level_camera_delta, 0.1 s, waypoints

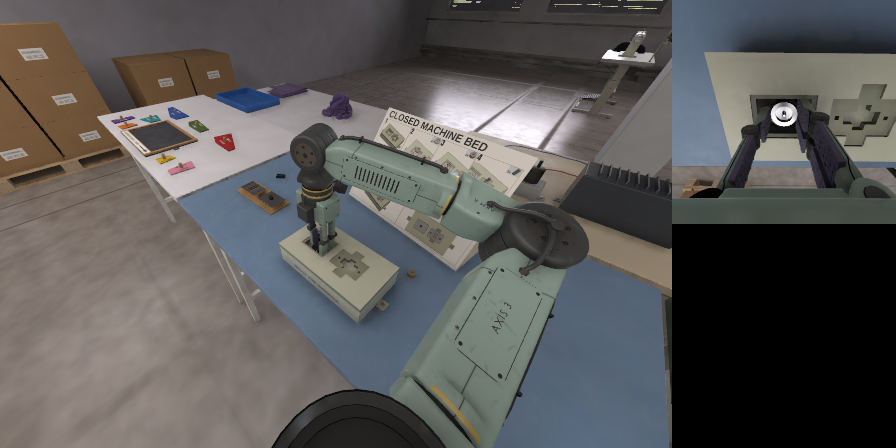R -38 438 416, 0 100 0, 73 0 -68, 32. Base. Head 12 42. Camera 503, 0 67 74, 100 0 0

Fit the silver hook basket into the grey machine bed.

R499500500499500501515
